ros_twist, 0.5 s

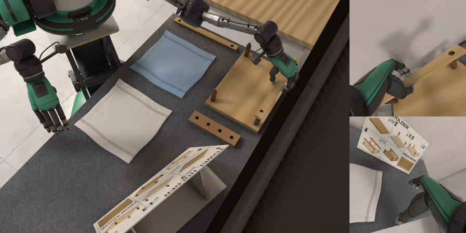R 456 -198 213, 0 0 -100, 100 0 0, 96, tips 15 -12 123, 21 106 124, 4 106 125, -13 107 122, -28 104 102. L 635 553 113, 1 3 -100, -88 -47 -3, 24, tips 15 -28 124, 23 -67 125, 6 -67 125, -10 -43 56, -22 -42 51. Base. Camera 1093 -113 1077, -46 23 -86, 46 89 0

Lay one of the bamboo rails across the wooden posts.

right_twist: {linear: {x: 0.000, y: 0.000, z: 0.000}, angular: {x: 0.00, y: 0.00, z: 0.00}}
right_gripper: {position: 0.096}
right_thumb: {thumb_x: 0.000, thumb_y: 0.000, thumb_z: 0.000}
right_index: {index_x: 0.000, index_y: 0.000, index_z: 0.000}
right_middle: {middle_x: 0.000, middle_y: 0.000, middle_z: 0.000}
right_ring: {ring_x: 0.000, ring_y: 0.000, ring_z: 0.000}
right_little: {little_x: 0.000, little_y: 0.000, little_z: 0.000}
left_twist: {linear: {x: 0.000, y: 0.001, z: -0.012}, angular: {x: 0.00, y: 0.00, z: 0.00}}
left_gripper: {position: 0.009}
left_thumb: {thumb_x: 0.000, thumb_y: 0.000, thumb_z: 0.000}
left_index: {index_x: 0.000, index_y: 0.000, index_z: 0.000}
left_middle: {middle_x: 0.000, middle_y: 0.000, middle_z: 0.000}
left_ring: {ring_x: 0.000, ring_y: 0.000, ring_z: 0.000}
left_little: {little_x: 0.000, little_y: 0.000, little_z: 0.000}
cmd_vel: {linear: {x: 0.000, y: 0.000}, angular: {z: 0.000}}
